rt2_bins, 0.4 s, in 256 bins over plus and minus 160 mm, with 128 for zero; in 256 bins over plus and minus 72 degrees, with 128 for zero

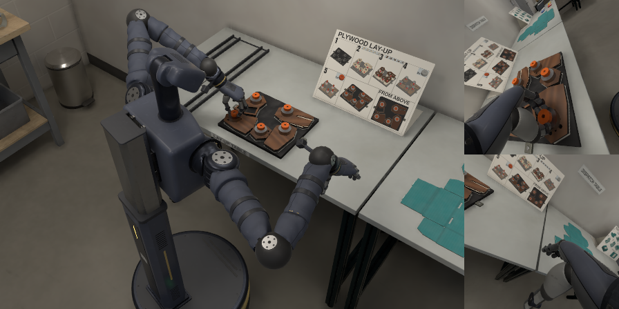R 381 -419 155, 0 0 -100, 100 0 0, 96, tips 15 -12 123, 21 106 124, 4 106 125, -13 107 122, -28 104 102. L 416 152 64, 0 0 -100, -59 81 0, 23, tips 15 -26 124, 24 -65 126, 6 -64 125, -10 -42 57, -22 -42 51. Base. Camera -476 -1035 1351, 41 56 -72, 78 -62 -4

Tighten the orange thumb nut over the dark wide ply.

0 128 128 128 128 128 128 0 128 128 128 128 128 128 128 128 128 128 128 128 128 128 128 128 127 128 128 128 90 232 128 128 128 128 128 128 128 128 128 128 128 128 128 128 128 128 128 128
